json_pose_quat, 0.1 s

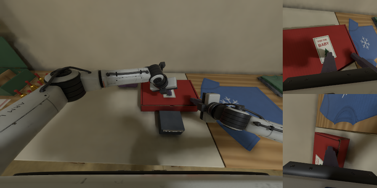R 485 -311 92, 77 -1 -64, -64 0 -77, 0. L 533 -181 96, 30 -49 -82, -23 -87 44, 0. Base. Head 0 50. Camera 146 0 549, 64 0 -76, 0 -100 0
{"right": {"position": [0.485, -0.311, 0.092], "rotation": [0.297, -0.637, 0.643, -0.303], "gripper": 0.000}, "left": {"position": [0.533, -0.181, 0.096], "rotation": [0.243, 0.951, -0.073, 0.177], "gripper": 0.000}, "base": [0.000, 0.000, 0.000], "head": [-0.001, 0.871]}

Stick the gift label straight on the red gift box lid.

{"right": {"position": [0.485, -0.311, 0.088], "rotation": [0.295, -0.638, 0.645, -0.300]}, "left": {"position": [0.530, -0.174, 0.092], "rotation": [0.242, 0.952, -0.073, 0.171]}, "head": [-0.002, 0.870]}
